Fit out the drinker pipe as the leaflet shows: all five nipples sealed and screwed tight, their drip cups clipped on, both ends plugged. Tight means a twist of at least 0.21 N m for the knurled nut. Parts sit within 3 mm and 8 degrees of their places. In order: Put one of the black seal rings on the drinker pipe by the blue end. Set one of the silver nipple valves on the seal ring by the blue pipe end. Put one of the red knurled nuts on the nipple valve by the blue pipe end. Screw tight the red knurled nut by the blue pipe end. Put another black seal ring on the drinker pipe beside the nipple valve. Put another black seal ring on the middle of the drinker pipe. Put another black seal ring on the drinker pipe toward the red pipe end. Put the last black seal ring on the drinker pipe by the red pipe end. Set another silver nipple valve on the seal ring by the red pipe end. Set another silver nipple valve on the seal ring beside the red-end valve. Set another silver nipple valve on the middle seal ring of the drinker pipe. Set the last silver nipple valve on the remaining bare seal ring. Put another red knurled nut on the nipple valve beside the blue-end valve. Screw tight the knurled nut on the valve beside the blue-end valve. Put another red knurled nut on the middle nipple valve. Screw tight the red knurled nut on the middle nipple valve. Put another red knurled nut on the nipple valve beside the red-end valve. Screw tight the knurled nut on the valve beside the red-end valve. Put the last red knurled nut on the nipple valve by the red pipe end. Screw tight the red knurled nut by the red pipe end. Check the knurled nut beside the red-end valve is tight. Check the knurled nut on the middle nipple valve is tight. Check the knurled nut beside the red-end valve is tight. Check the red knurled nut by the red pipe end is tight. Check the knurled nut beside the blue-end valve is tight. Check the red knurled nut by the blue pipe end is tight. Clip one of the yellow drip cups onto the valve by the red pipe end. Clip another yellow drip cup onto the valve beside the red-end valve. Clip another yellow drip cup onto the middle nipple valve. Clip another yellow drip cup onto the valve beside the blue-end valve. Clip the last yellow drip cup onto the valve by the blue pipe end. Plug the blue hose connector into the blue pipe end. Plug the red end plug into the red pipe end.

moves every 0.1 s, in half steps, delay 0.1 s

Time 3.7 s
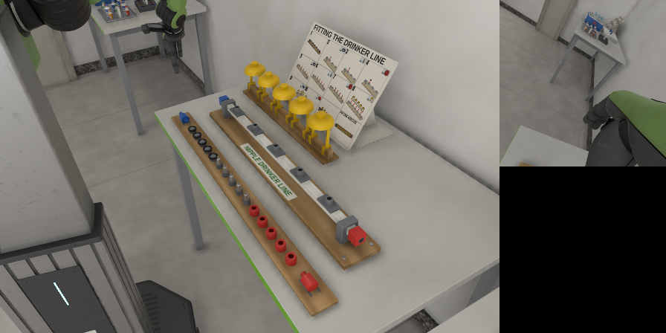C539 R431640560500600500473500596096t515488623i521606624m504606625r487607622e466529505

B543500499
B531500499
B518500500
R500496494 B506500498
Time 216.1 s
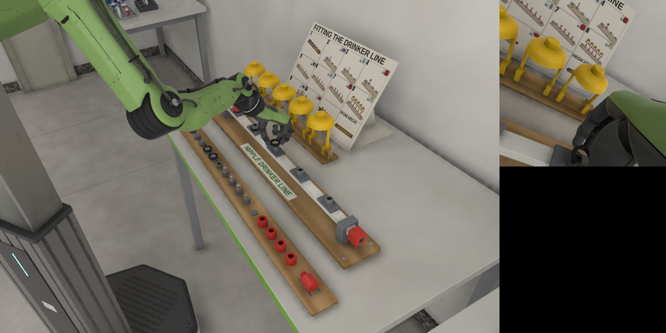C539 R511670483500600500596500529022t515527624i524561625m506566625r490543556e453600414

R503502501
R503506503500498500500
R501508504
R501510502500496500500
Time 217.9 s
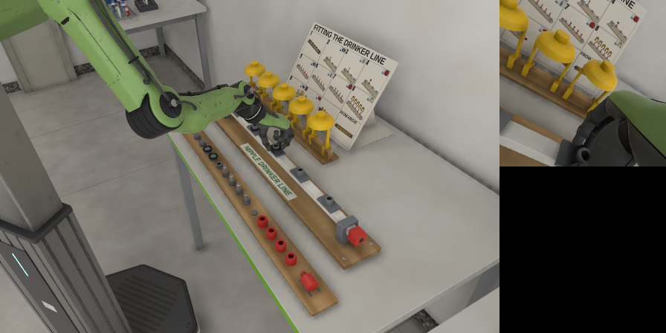C539 R512675484500600500594500534022t515527624i524561625m506566625r490543556e452601416

Rt500498500i500502500m500501500
Rt500498500i500503500m500503500
Rt500497500i500504500m500504500
Rt500494500i500511500m500507500r500499502
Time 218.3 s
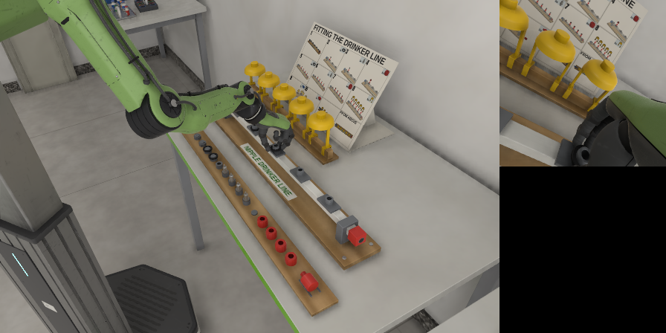C539 R511675484500600500594500534026t515525624i524563625m506567625r490543556e452601416

Rt500496500m500504500r500499505
Ri500506500r500499505
Rr500499506
Rr500499505
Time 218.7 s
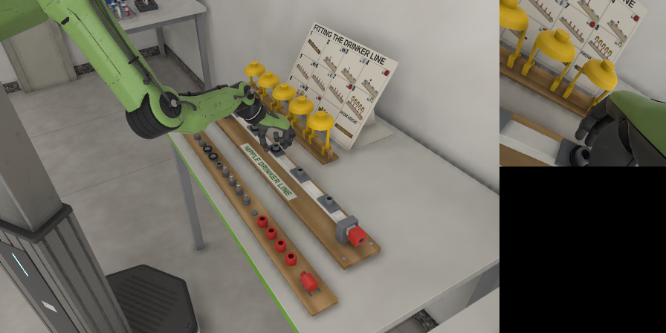C539 R511675484500600500594500534038t515520624i524573625m506573625r490541561e452601416

hold
hold
R500490500500504500500t500498500i500502500m500503500
R500478500500506500500
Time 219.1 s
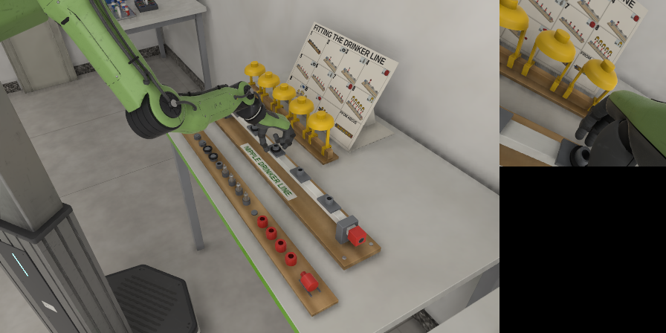C539 R511675484500600500594500534038t515520624i524573625m506573625r490540565e452601416

R500464500500510500500i500502500
R494458502500510500500
R478458509500502500500
R459468517498490501500
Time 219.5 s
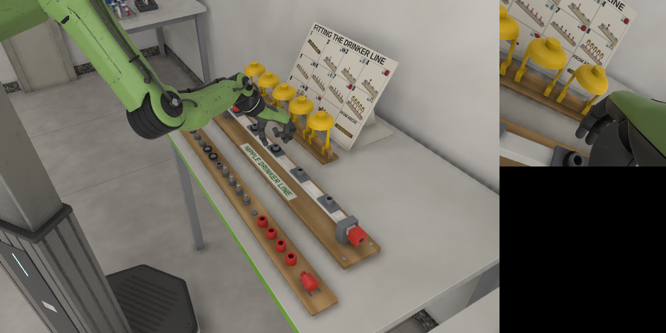C539 R511669484500600501596500529043t515518624i524576625m506576625r490540566e454600414

R443482524498478501500
R434494529500472500500
R428498533500468500500
R428498533500468500500
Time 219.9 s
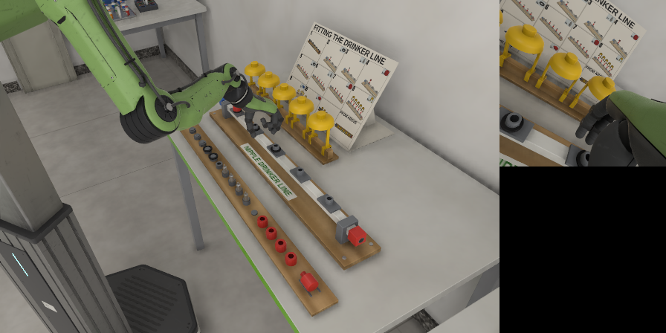C539 R501664488500600500591500541043t515518624i524576625m506576625r490540566e450601411

R429496534500470500500
R430498532500472500500
R437498526500476500500
R446498521500480500500
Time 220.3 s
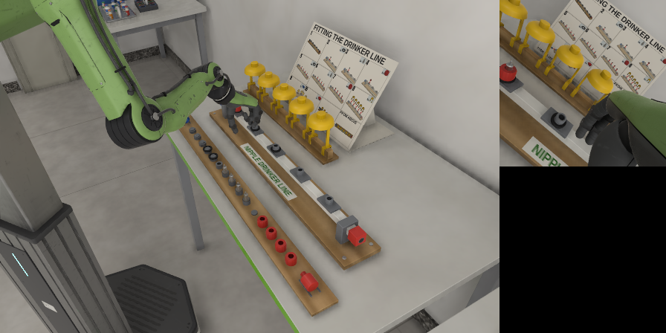C539 R487663495500600499581500559043t515518624i524576625m506576625r490540566e442604412

R457498517501486502500
R467500514501490502500
R481502508500494500500
hold
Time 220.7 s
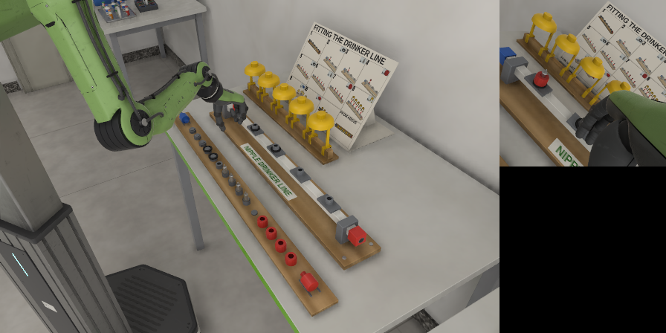C539 R478663498500600499573501568043t515518624i524576625m506576625r490540566e436606413

hold
hold
hold
R498500501 B500500495
B500500482
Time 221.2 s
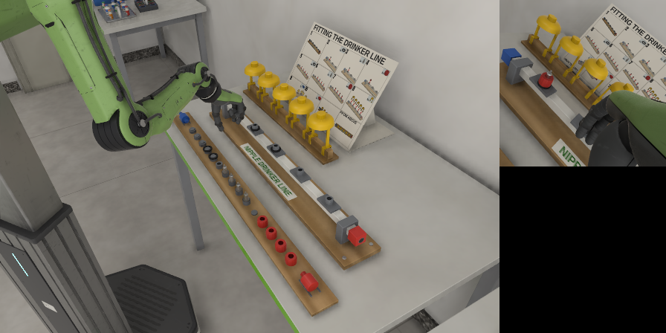C539 R478663498500600499573501569043t515518624i524576625m506576625r490540566e435607413

B500500464
R501500497 B500500448
B500500438
R501500496 B500500434
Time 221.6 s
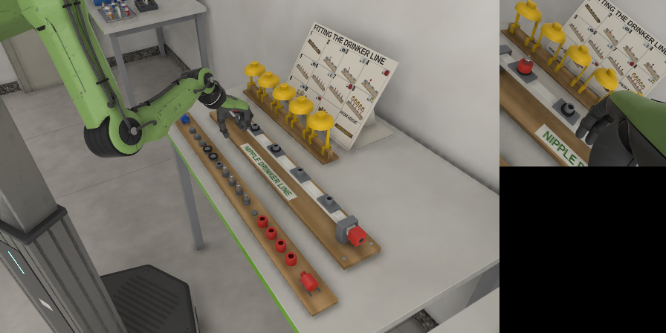C539 R484663486500600499580501560043t515518624i524576625m506576625r490540566e433607407

B500500440
B500500452
B500500469
R499500504
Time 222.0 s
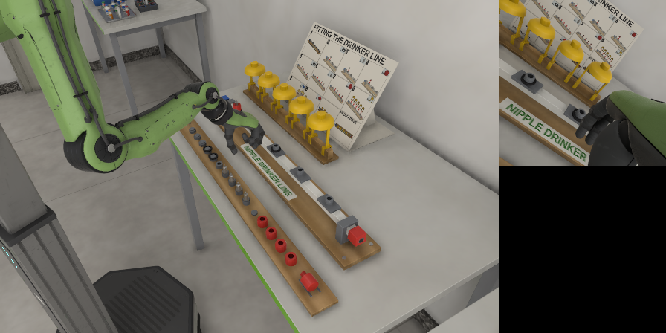C539 R490663467500600500588501547043t515518624i524576625m506576625r490540566e427607396

hold
R501500504500500500500
hold
R500498500
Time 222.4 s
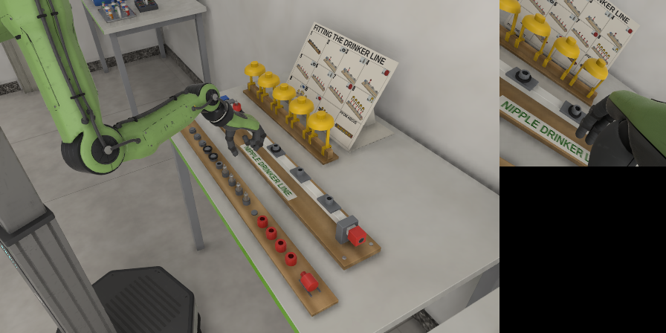C539 R490663466499600500589501546043t515518624i524576625m506576625r490540566e426607395

hold
hold
R490502514500494500500
R479502525500490500500
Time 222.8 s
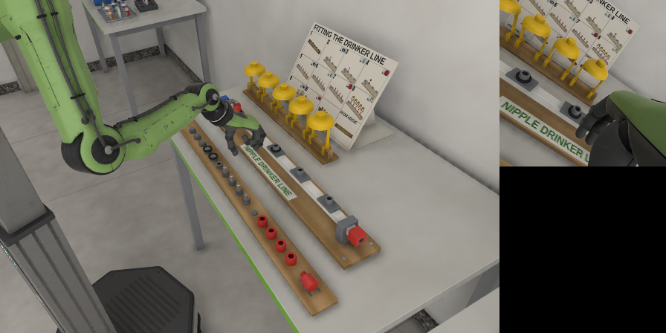C539 R490663466499600500589501546043t515518624i524576625m506576625r490540566e426607395

R468504537500484500500
R461506543500482500500
R454508554500478500500
R450508561500476500500
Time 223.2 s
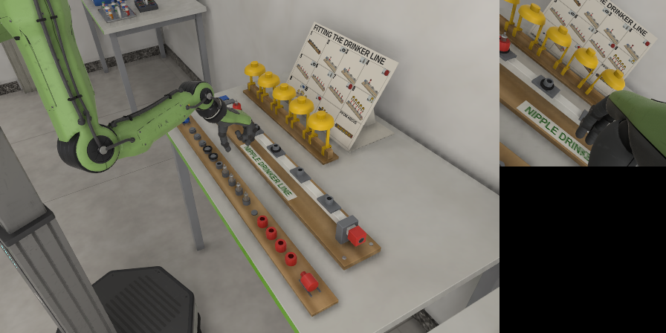C539 R484664474499600500583501556043t515518624i524576625m506576625r490540566e421609400

R445508567500474500500
R444506570500474500500
R442506568500474500500
R441508566500474500500
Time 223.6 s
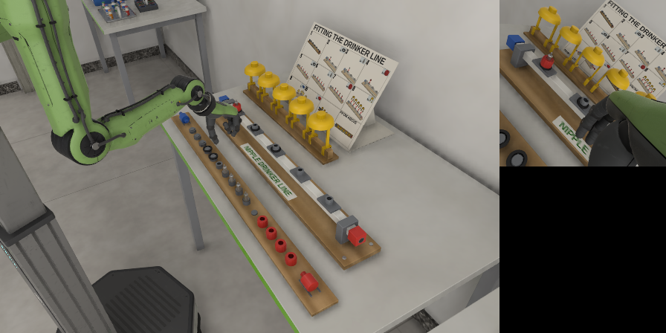C539 R473666487499600499571501571043t515518624i524576625m506576625r490540566e413611411

R441510566502476499500
R443512566503476501500
R447522558500478500500
R454532548500482500500
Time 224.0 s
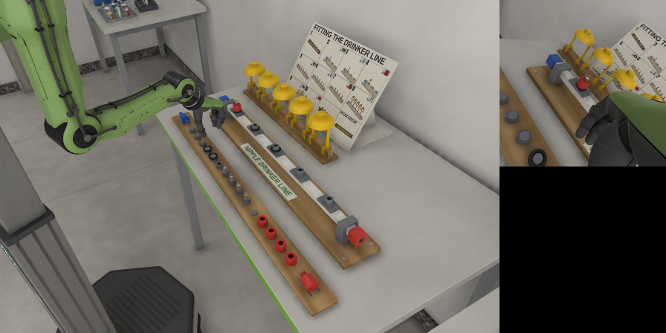C539 R462668500499600500557500582043t515518624i524576625m506576625r490540566e405612422

R470542530500490500500
R486544515
R495540506
R499530503
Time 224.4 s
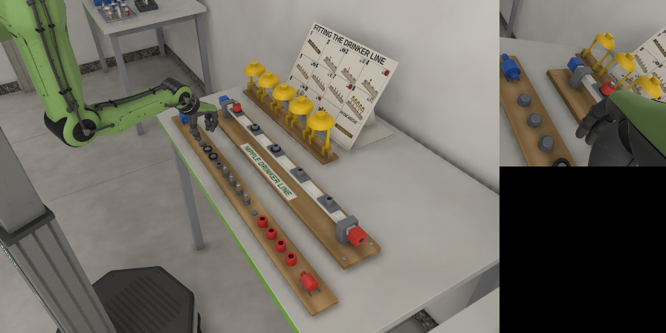C539 R457676506499600500552501586043t515518624i524576625m506576625r490540566e402611428

R500516500
hold
hold
R499510498
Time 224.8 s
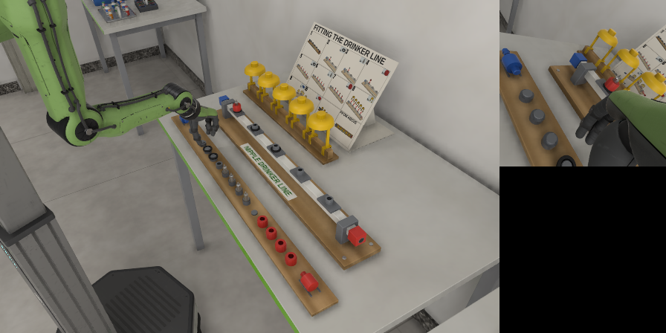C539 R457679506500600500552500586043t515518624i524576625m506576625r490540566e403612429

R501520497500502500500
R503526497
R503526497500502500500
R501526497
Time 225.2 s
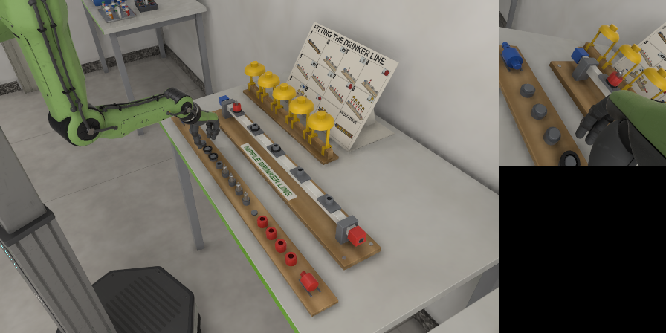C539 R457683505499600500553500585043t515518624i524576625m506576625r490540566e404612429

R499526498
R500524500
R500522500
R500514500
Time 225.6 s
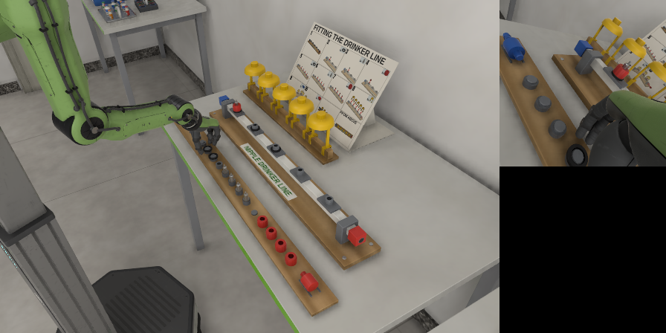C539 R457689505500600500553500585043t515518624i524576625m506576625r490540566e406612430

hold
hold
hold
Rt500506500i500495500m500495500
hold
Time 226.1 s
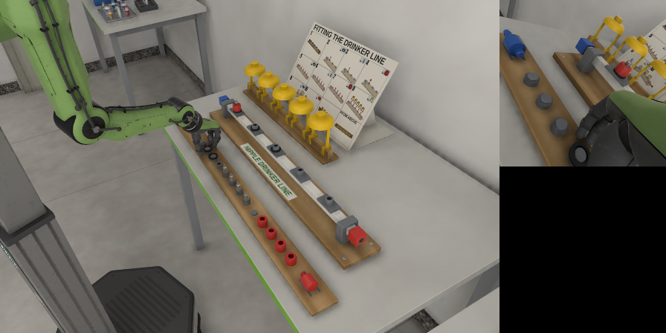C539 R457690505500600500553500585042t515518624i524576625m506576625r490540566e406612430

Rt500505500i500495500m500495500
Rt500505500i500495500m500495500
Rt500504500i500495500m500495500
Rt500504500i500495500m500495500
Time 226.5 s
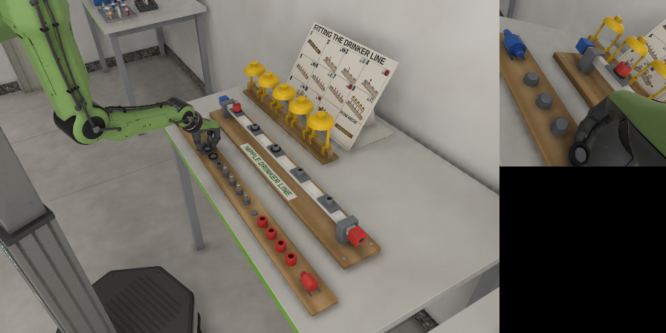C539 R457690505500600500553500585028t515526625i524568625m506569625r490540566e406612430

Rt500505500i500495500m500495500
Rt500500499i500494500m500500499
Rt500504499i500498499m500498499
Rt501509498i499498499m500496499r500500498
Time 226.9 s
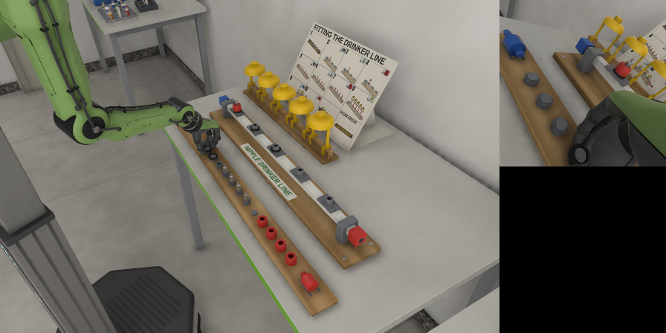C539 R457690505500600500553500585025t515526625i524564626m506567625r490540566e406612430

Rt501512497i499498498m500495498r500500497
Rt501509498i499497499m500496498r500500497
Ri499496499m500495498r500500497
R500496500r500500497
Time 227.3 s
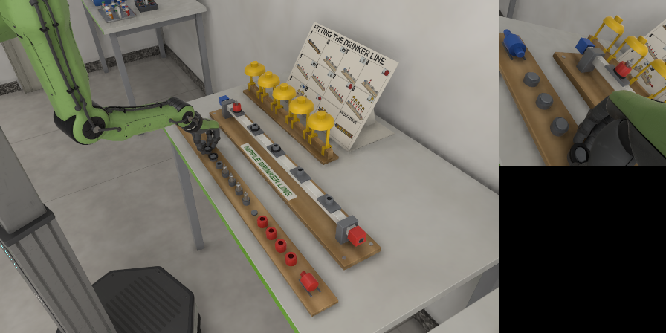C539 R457690505500600500553500585023t515528624i524565625m506567625r490540562e406612430

R500486500t500509498r500500497
R502474499m500494499r500501497
R504462499i500495499r500501497
R510452493500502500500m500494498
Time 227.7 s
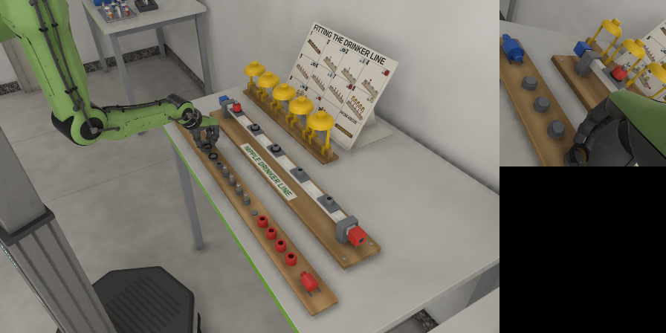C539 R457686505500600500553500585023t515528624i523565625m506566626r490541558e406612429

R521446481500506500500t501510498r500501498
R536446468500512500500
R550450459500518500500t501511497r500501499
R559452455500520500500
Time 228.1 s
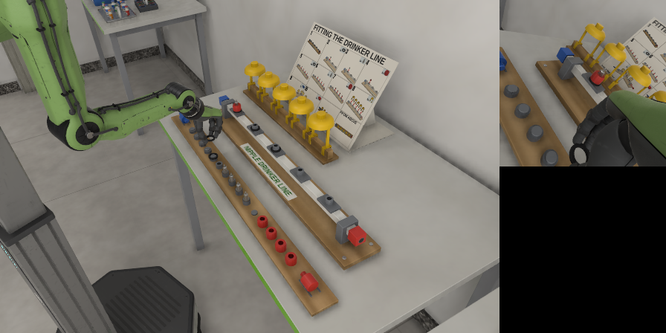C539 R462675501500600500558500582022t515528624i524564625m507566625r490542556e405612425

R561456452500522500500
R562460450500524500500m499494498
R568466448498526501500
R574476448498528501500m500493498
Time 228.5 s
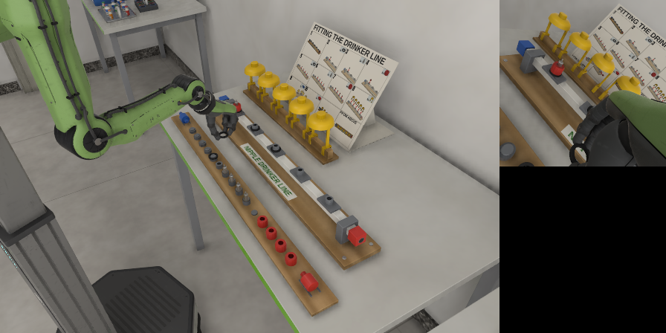C539 R475667491500600500570500571022t515528624i524564625m506566625r490543556e412612417

R578488449500528500500
R578498447500528500500
R575498445500530500500
R575494445500530500500
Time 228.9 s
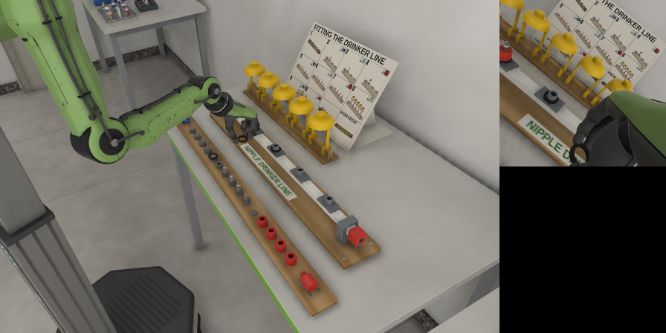C539 R490665480499600500583501555022t515528624i524564625m507566626r490543556e424610409

R574494448499530498500
R576496447499530498500
R578498447498532501500
R578498449498532501500
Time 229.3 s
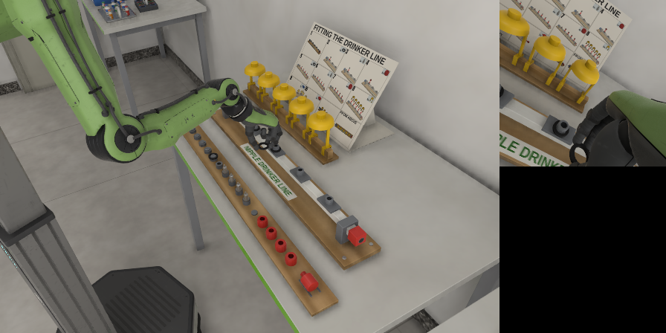C539 R505664469499600500593501536022t515528624i524564625m507566626r490543556e434607404

R575496450500532500500
R570496449499530498500
R565494453499528498500
R555504460499522498500
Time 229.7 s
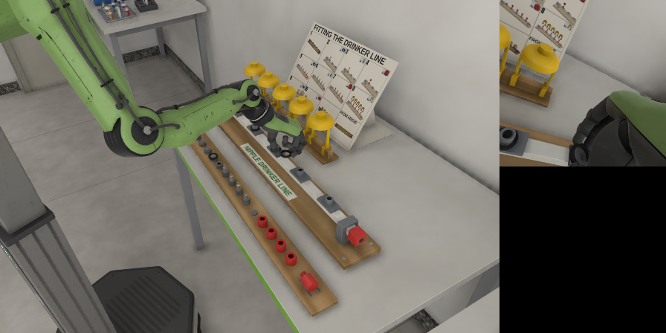C539 R519664460499600500599501514022t515528624i524564625m507566626r490543556e444603403

R543518470500514500500
R527526479
R512524490500498500500
R503518495
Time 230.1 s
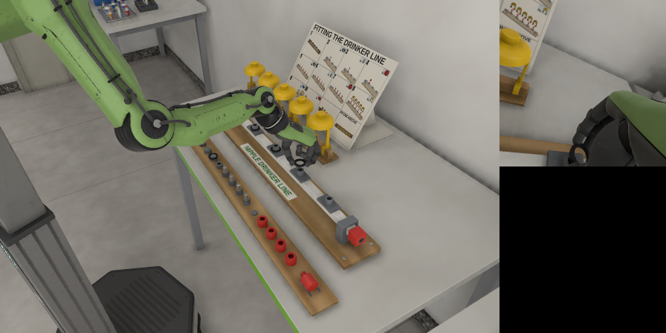C539 R527668454499600500600501506022t515528624i524564625m507566626r490543556e449602404

R499508498
R500502500
hold
hold
R501504502500498500500
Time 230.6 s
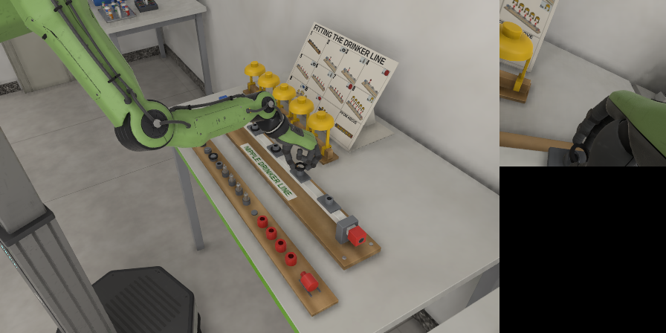C539 R527670454500600500600500507022t515528624i524564625m507566626r490543556e449602405

R499508504500496500500
R499512504500496500500
R501510502
R501506502
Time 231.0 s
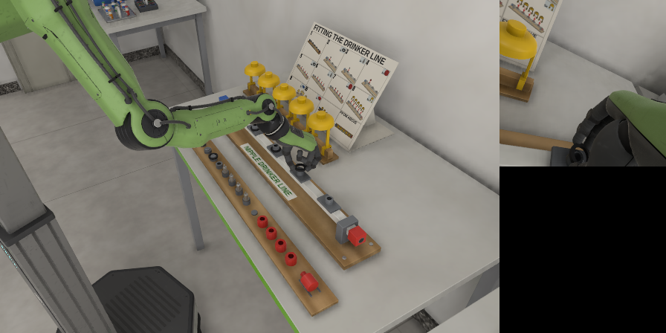C539 R527671455500600500600500509022t515528624i524564625m507566626r490543556e449602406

hold
hold
hold
R497504499500498500500
R497508499
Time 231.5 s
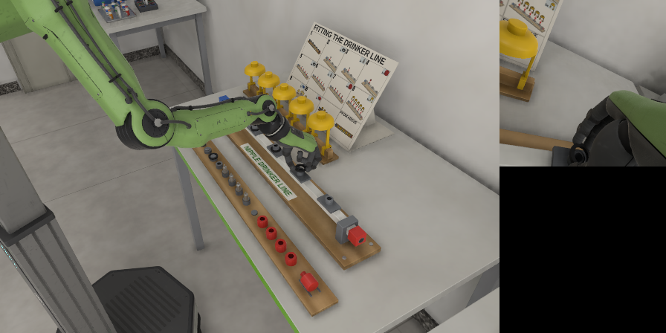C539 R527672455500600500600500509022t515528624i524564625m507566626r490543556e449602406

R500512500500498500500
R501512502500498500500
R501510502500498500500
R500510500500498500500
